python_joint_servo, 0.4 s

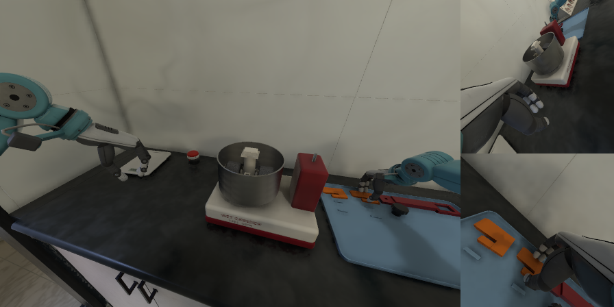R joints 110 64 -110 71 81 -46 29, 625 -515 29, -2 1 -100, 96 -27 -2, 40, tips 16 22 124, 21 76 125, 4 79 125. L joints 84 53 -37 104 92 -93 -5, 512 251 212, 0 0 -100, -62 78 0, 21, tips 15 -29 124, 21 -65 125, 5 -65 125. Torso joints 219. Base. Head 0 29. Camera 197 0 448, 87 0 -49, 0 -100 0
right.servo_j([1.918, 1.123, -1.928, 1.242, 1.411, -0.798, 0.512])
right.gripper.move(0.040)
right.move_thumb(0.016, 0.022, 0.124)
right.move_index(0.021, 0.076, 0.125)
right.move_middle(0.004, 0.079, 0.125)
left.servo_j([1.469, 0.925, -0.638, 1.807, 1.601, -1.632, -0.095])
left.gripper.move(0.021)
left.move_thumb(0.015, -0.029, 0.124)
left.move_index(0.021, -0.065, 0.125)
left.move_middle(0.005, -0.065, 0.125)
torso.move(0.219)
base.move(0.000, 0.000, 0.000)
head.move(0.001, 0.514)

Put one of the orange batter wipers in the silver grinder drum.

right.servo_j([1.862, 1.093, -1.930, 1.193, 1.418, -0.729, 0.501])
right.gripper.move(0.055)
right.move_thumb(0.015, 0.012, 0.124)
right.move_index(0.021, 0.082, 0.125)
right.move_middle(0.004, 0.082, 0.125)
left.servo_j([1.451, 0.926, -0.643, 1.806, 1.595, -1.619, -0.103])
left.move_thumb(0.015, -0.028, 0.124)
left.move_index(0.021, -0.064, 0.125)
torso.move(0.224)
